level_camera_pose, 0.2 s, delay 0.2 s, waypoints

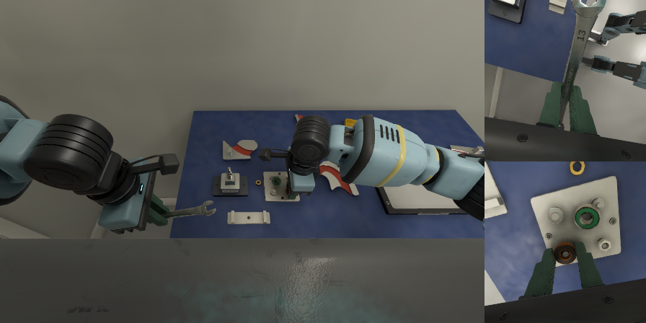R 135 524 285, 0 100 0, 1 0 100, 27. L -160 408 163, 21 98 1, 7 0 -100, 12. Base. Head 0 54. Camera 551, 0 81 59, 100 0 0
R534631321500600500501500600027 L460602291521598501507500400012 B500500500 E500500

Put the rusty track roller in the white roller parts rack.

R534631321500600500500500600036 L460602291521598502507500400000
